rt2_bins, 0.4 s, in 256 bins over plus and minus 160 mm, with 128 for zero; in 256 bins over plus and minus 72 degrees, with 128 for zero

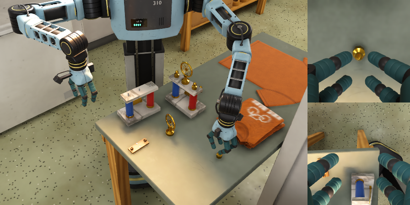R 436 -281 240, 0 0 -100, -87 -49 0, 49, tips 19 -33 131, 19 33 131, -19 32 131, -19 -32 131. L 601 210 62, 0 0 -100, 87 50 0, 19, tips 18 19 129, 19 -16 129, -19 -17 129, -19 17 129. Base. Camera 1320 -154 985, -73 11 -67, 15 99 0

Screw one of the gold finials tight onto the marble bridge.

0 128 128 128 128 128 128 141 128 128 128 128 128 128 128 128 128 128 128 128 135 121 113 128 128 142 172 128 133 129 128 121 129 128 121 129 128 135 129 128 128 128
